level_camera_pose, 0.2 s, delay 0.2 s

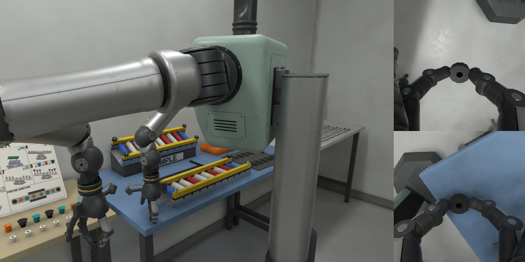R -166 560 928, 0 100 0, -36 0 93, 22, tips 0 -21 145, 23 102 130, 0 19 147, -23 102 130. L -274 464 645, 0 100 0, 90 0 -45, 21, tips 0 21 144, 23 -81 144, 0 -18 146, -23 -78 145. Base. Camera 579, 0 23 97, 100 0 0
R458640482500600500464500593022t500500500i500500500m500500500r500500500 L431616411500600500590500455021t500500500i500500500m500500500r500500500 B500500500

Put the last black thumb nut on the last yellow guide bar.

R459635482500600500465500594006t500514495i500488509m500481491r500490509 L432616411500600500590500455007t500488495m500519493
